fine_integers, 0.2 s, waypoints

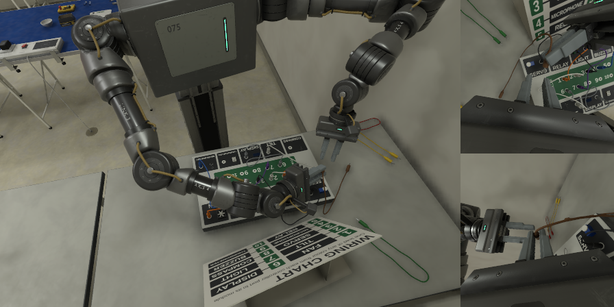R 513 224 186, -20 97 -15, 48 -4 -88, 11. L 478 270 193, 31 -24 -92, -62 -79 0, 22. Base. Camera 774 -129 831, -55 15 -82, 36 93 -6
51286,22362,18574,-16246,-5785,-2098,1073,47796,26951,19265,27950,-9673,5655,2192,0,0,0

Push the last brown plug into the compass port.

51260,22404,18590,-16268,-5840,-2085,0,46928,31312,18587,28133,-10720,4186,2192,13,0,10
